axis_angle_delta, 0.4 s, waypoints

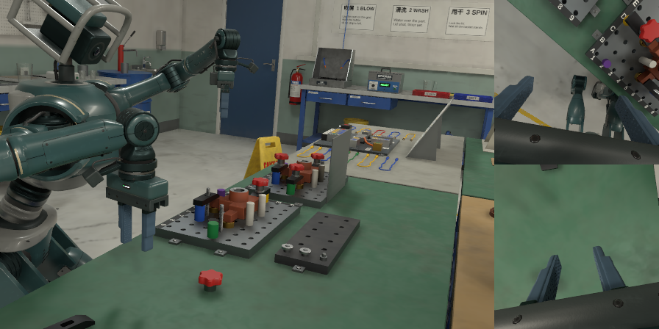R 259 -405 105, 1 1 -100, -78 62 0, 44. L 424 225 263, 0 0 -100, 0 -100 0, 110. Base. Camera 376 -1268 467, 8 97 -24, 100 -7 7

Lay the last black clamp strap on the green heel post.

right position: -8.8 -13.1 -3.4; rotation: -0.13 0.04 -0.99 4.5
left position: 0.0 0.0 0.0
base: 0.0 0.0 0.0
